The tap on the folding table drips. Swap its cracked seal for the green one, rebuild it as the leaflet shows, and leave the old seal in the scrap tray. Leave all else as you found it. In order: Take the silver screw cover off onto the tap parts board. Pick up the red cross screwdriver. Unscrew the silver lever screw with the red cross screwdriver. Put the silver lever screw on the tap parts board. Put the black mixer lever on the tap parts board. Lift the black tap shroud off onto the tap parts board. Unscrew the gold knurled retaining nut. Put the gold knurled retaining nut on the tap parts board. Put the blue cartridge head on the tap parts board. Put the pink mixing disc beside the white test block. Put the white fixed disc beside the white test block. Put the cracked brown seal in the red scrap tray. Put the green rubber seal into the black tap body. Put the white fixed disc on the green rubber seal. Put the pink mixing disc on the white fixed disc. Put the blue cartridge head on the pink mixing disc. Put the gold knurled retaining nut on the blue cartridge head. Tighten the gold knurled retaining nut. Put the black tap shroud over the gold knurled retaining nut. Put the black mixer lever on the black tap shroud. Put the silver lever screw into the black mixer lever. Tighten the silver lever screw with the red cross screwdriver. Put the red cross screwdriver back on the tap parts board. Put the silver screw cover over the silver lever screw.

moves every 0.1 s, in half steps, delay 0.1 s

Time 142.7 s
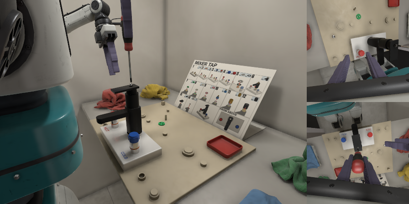C521 R480502383501600500478500598029e488434308 L457539416518594471550466421050e375497448

hold
hold
R500500500
R500504500
R500506500
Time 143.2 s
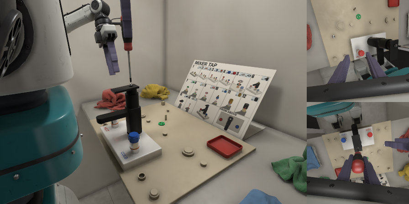C521 R480502383501600500479500598029e488434308 L457539416518594471550466421050e375497448

R501506501
R501504501
R500504500
R500506500
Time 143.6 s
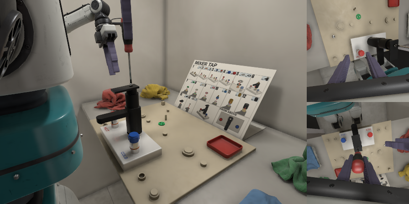C521 R480503383501600500479500598029e488434308 L457539416518594471550466421050e375497448

hold
hold
hold
R500504500
hold
R500500500
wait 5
R500502500
hold
R500504500
R500504500500496500500
R500504500500490500500
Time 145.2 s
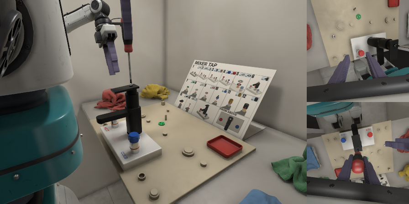C521 R480503383501600500479500598029e488434308 L457539416518594471550466421050e375497448

R500504500500486500500
R500504500500484500500
R500504500500484500500
R500504500500484500500
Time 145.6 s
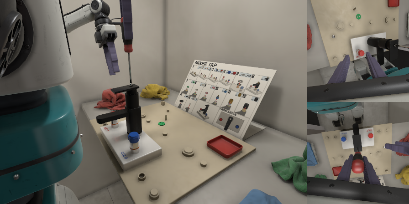C521 R480503383501600500470500595029e490434308 L457539416518594471550466421050e375497448

R500504500500484500500
R500504500500482500500
R500504500500482500500
R500504500500484500500
